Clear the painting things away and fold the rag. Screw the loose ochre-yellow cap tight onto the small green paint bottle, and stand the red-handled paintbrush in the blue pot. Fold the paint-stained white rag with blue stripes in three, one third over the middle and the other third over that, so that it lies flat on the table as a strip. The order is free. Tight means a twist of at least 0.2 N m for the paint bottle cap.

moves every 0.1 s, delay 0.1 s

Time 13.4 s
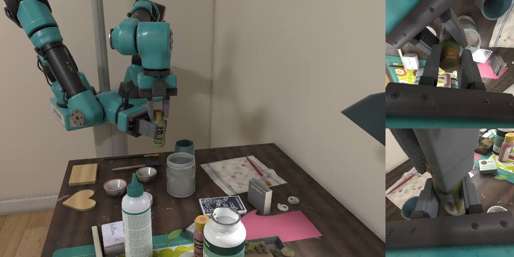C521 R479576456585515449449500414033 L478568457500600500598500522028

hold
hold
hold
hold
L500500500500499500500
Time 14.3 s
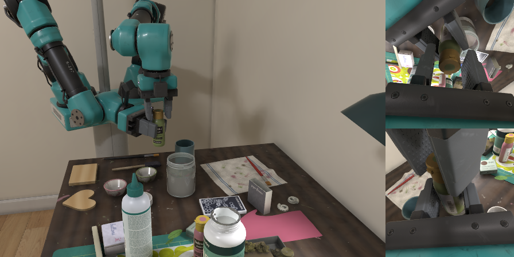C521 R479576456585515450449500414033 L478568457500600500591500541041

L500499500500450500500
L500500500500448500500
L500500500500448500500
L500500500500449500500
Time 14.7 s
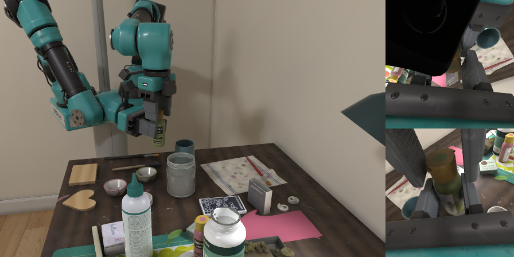C521 R479576456585515450449500414033 L478568457500600500538500592041

L500500500501449500500
L500500500501449500500
L500500500500449500500
L500500500500449500500
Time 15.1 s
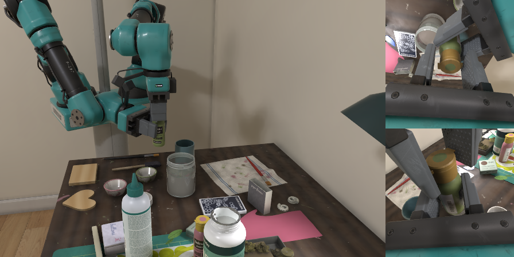C521 R479576456585515450449500414033 L478568457500600500472500596041

L500500500500449501500
L500500500500449501500
L500500500500449500500
L500500500501450500500
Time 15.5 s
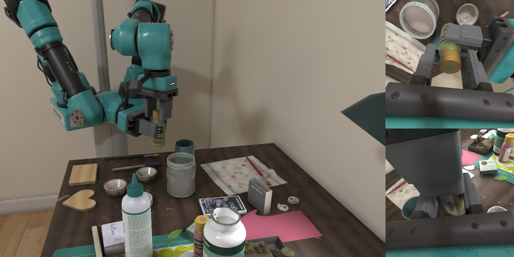C521 R479576456585515450449500414033 L478568457500600500412500548041

L500500500501448500500
L500500500500448500460
L500500500500460500500
L500500500500476500500
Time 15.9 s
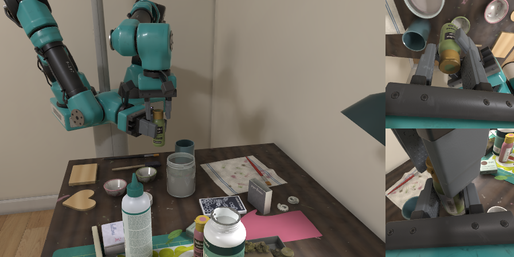C521 R479576456585515450449500414033 L478568457500600500403500474036

L500501500500489500500
hold
L500500500
hold
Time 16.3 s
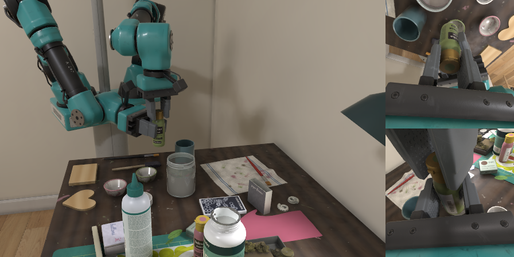C521 R479576456585515450449500414033 L478568457500600500412500453027

hold
L500501500500521500500
L500501500500542500500
L500501500500549500500
L500500500500550500500
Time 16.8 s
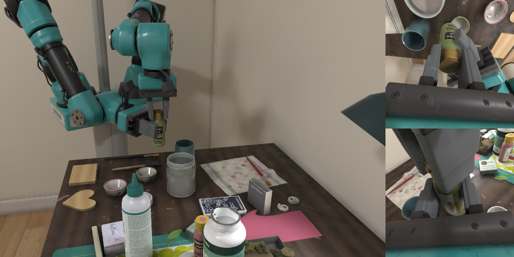C521 R479576456585515450449500414033 L478568457500600500400500492027

L500500500500550500500
L500500500500550500500
L500501500500550500500
L500501500500550500500
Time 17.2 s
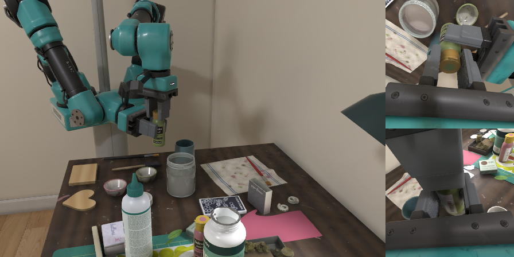C521 R479576456585515450449500414033 L478568457500600500422500562027

L500501500500550499500
L500500500499550499500
L501500500500549500500
L501501500500547500500
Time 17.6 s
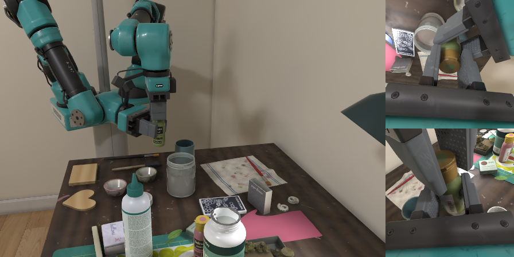C521 R479576456585515450449500414033 L478568457501600500486500599027

L500501500500539500500
R499499501 L500500500500529500500
L500500500500524500500
L501500499499523500500
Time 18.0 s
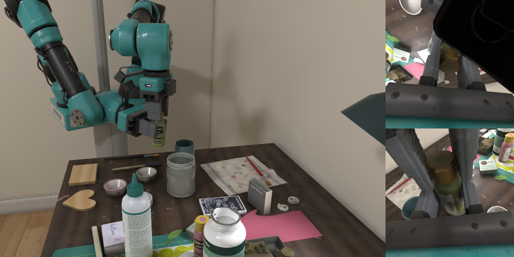C521 R479576456585515449449500414033 L478568457500600501543499590027

L501501499499523500500
L501501500500522500500
L500501500500514499500
hold
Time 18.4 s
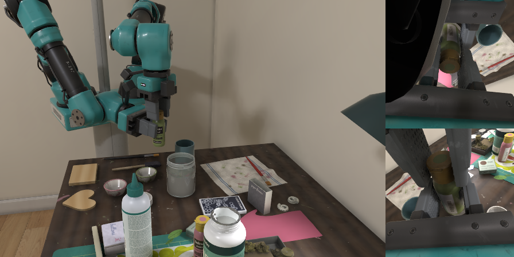C521 R479576456585515449448500415033 L478568457501600501566499575027

hold
hold
L501500499500501500515
hold
hold
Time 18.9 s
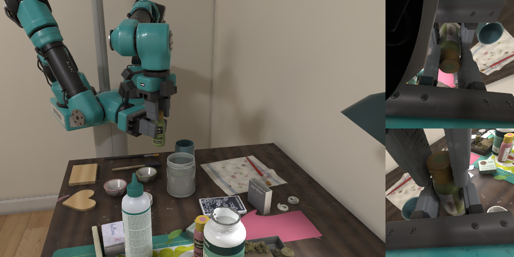C521 R479576456585515449449500414033 L478568457501600501567499575032

hold
hold
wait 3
L499496500
L499490500
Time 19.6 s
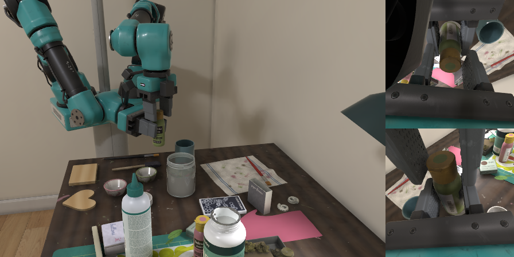C521 R479576456585515450449500414033 L478568457501600501567499574042

L502481502500499500500
L506473506500496500500
R500500495500501500500 L513476508500489500500
R500501487500502500500 L524490509500479501500
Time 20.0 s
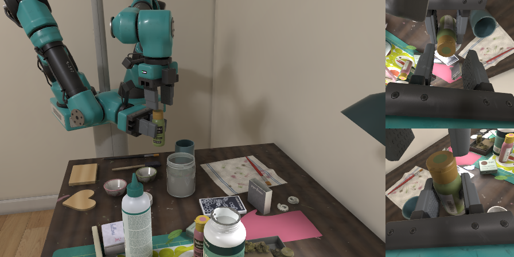C521 R479576456585515450449500414033 L480559459501600500563499577042

R501502474500504500500 L534507509500470501500
R502502460500507500500 L540517509500463500500
R502503450500509500500 L542523509500459500489
R502504445500510500500 L543526508499458501500
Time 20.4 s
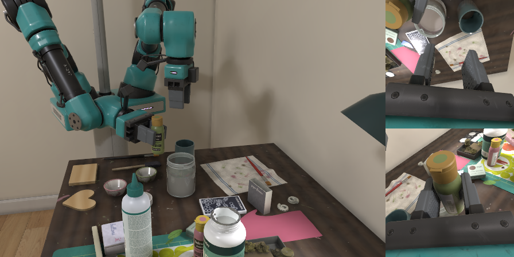C521 R480576442581515443442500418033 L495563463500600500520500598042

R502504444500510500500 L542525508499459501500
R502505442500511500500 L543525508500458500500
R504508447500510500500 L543525508500459500500
R507514454500508500500 L543525508500459500500
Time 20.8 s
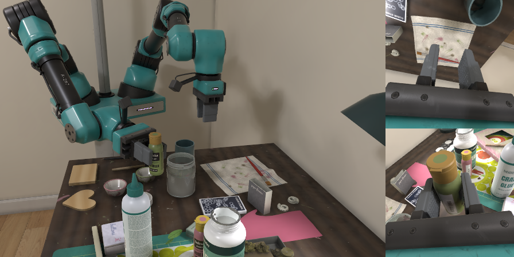C521 R481579415571515431430500429033 L516575467500600499451501587031

R512521460500507500500 L543524508500459500500
R517530464500507500500 L542525508500459501500
R521535467500507500500 L544526508500457501500
R520536470500506500500 L545526509500456500500
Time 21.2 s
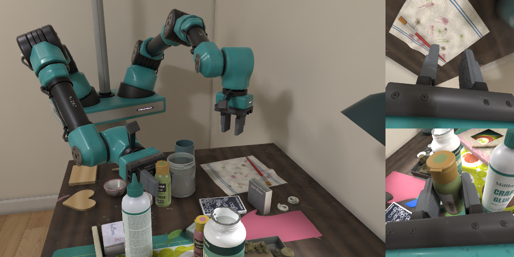C521 R487589400564515425424500435033 L532585470499600498413500549031

R517532475500505500500 L543527509500458500500
R513525481500504500500 L539528507500462500500
R508517488500504500500 L530530505500471500500
R504511493 L519533503500482500500
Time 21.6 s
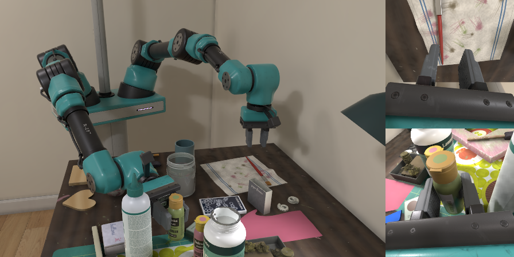C521 R494602390558515420419500441033 L551598474500600498401500486031

R502506497 L510529502500491500500
R501503499500501500500 L503522500
L501512500
L500506500
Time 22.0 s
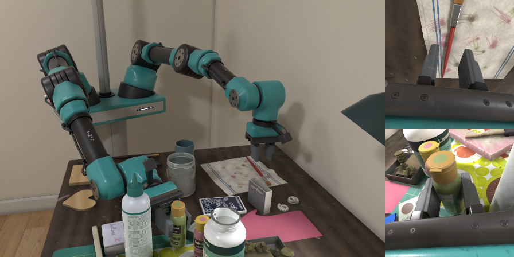C521 R494604389557515419418500442033 L554608474500600499402500478031

hold
R500500500
hold
R500501500 L500502500500500500489
R500502500 L499506500
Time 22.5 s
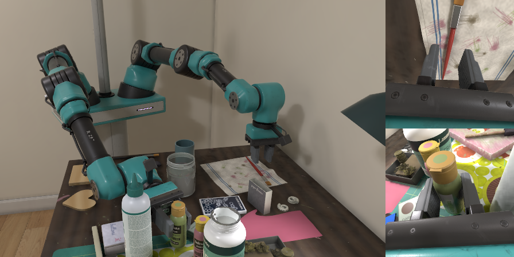C521 R494604389557515419418500442033 L554609474500600498402500478031

R500505500 L499511500
R500507501 L499517500
R500507501 L499519500
R500504500 L500516500
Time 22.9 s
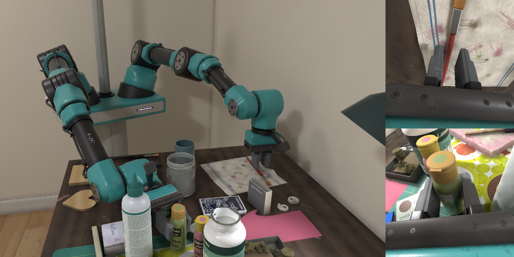C521 R494606389557515419418500442033 L553615474500600499402500478020

R499502500 L500512500
L500509500
hold
L500501500
